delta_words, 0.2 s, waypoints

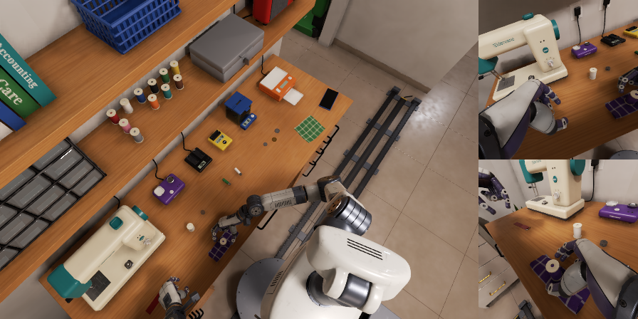R -39 1282 221, -15 71 -69, -98 0 22, 57, tips 15 11 125, 24 83 126, 6 83 125, -10 41 65, -22 40 59. L -194 1178 38, 24 93 29, 78 0 -63, 18, tips 15 -24 124, 15 -70 125, 6 -44 74, -10 -40 66, -21 -39 60. Base. Camera 2098, 2 90 44, 100 -2 0

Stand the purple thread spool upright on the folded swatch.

R left 1 up 15 tipleft 1 open 1t500499500i500500500m500501500r500500501l501500501 L up 1 away 1 tipaway 0 close 1t500500500i499500501m500500500r500500500l500500500 B500500500
